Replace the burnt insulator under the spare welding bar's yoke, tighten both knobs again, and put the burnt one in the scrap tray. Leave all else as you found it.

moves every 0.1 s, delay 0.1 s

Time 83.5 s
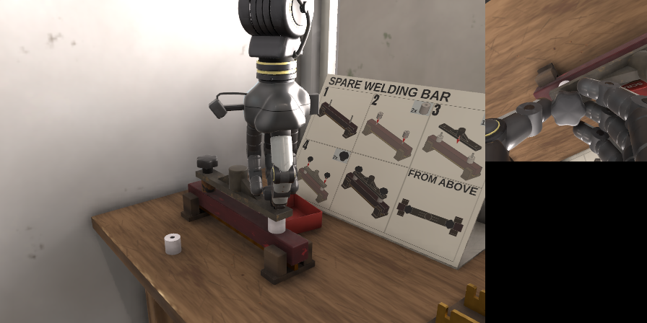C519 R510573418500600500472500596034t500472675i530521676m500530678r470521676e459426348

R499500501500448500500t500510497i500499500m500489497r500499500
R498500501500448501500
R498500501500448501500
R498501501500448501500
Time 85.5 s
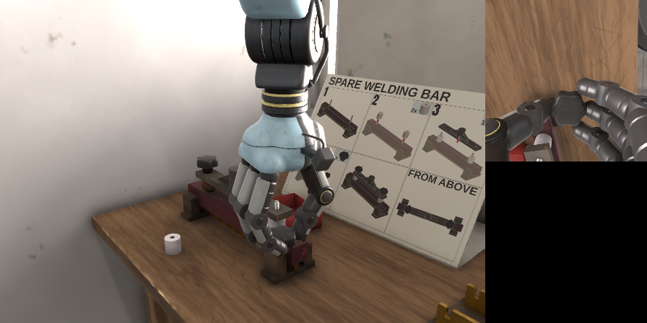C519 R511582392499600500406499465034t500473675i530520676m500531679r470520676e479425324

R500538493500512500500
R500527498500507500500
R499517500t500509498i500499500m500487497e500510512
R499508500e498504508
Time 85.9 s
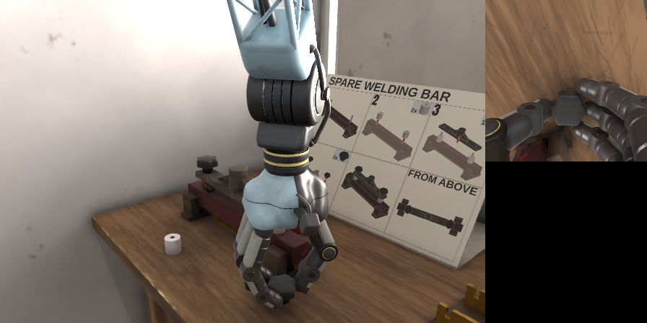C519 R511599389498600500401498483034t500473675i530520676m500531679r470520676e483434331

R499502500e498500503
Re499499501
hold
Rt500506498m500489497
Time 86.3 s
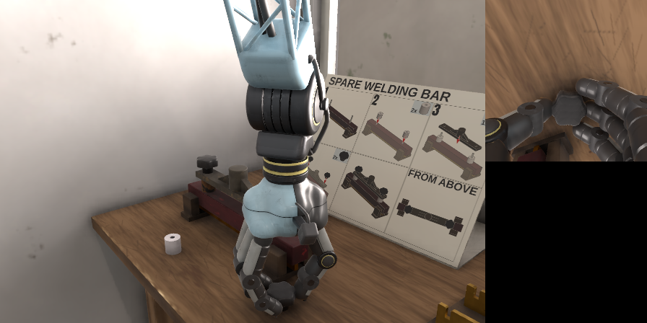C519 R511600389499600500402499483034t500473675i530520676m500531679r470520676e482434332

R500501500500499499500t500502499m500496499
R500500500t500499500m500501500
Ri500501500r500501500
R500499500t500499500i500502500m500501500r500502500
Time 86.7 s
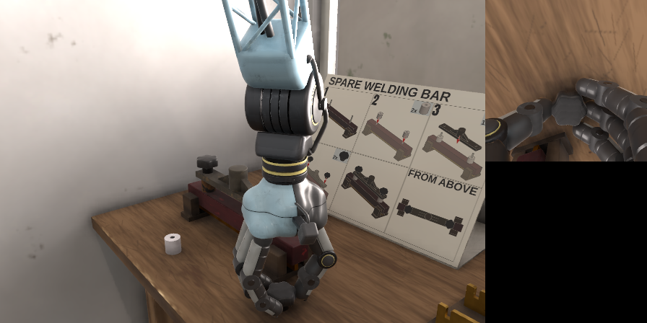C519 R511600389499600500402499482037t500472675i530520676m500532679r470520676e482434333

Rt500499500
Rt500497500i500504500m500502500r500504500
R500500500500501500500t500493500i500509501m500506500r500509501
R500498500t500490500i500513501m500508499r500513501
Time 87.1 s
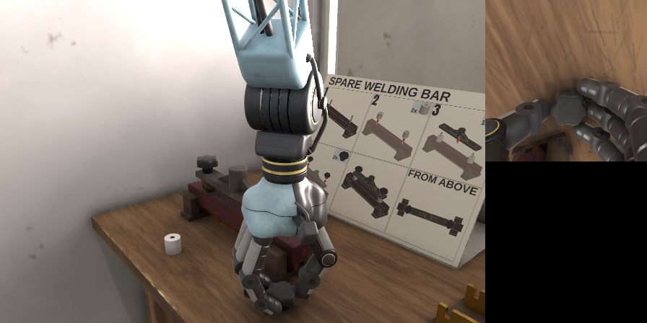C519 R511600389500600500402499482039t500471676i530522676m500533679r470522676e482434333

R499486500500507500500t500492500i500512501m500505499r500511501
R499472500500514500500i500508501m500501499r500508501
R497457505500524500500m500498500
R494449513500532500500m500497500
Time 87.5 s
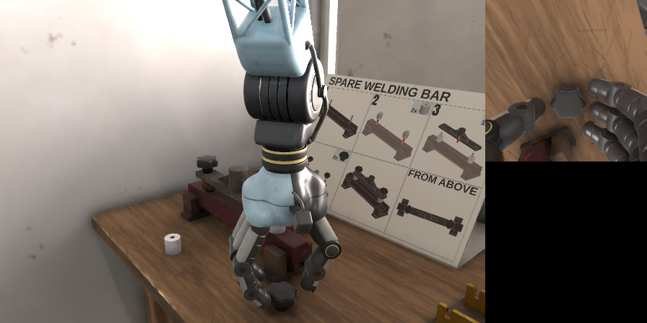C519 R510592389500600500400500497054t500462676i530535678m500539678r470535678e476427331

R488452525500538500500
R483460534499540500500i500501500
R481469542499542500500
R481475547500543500500
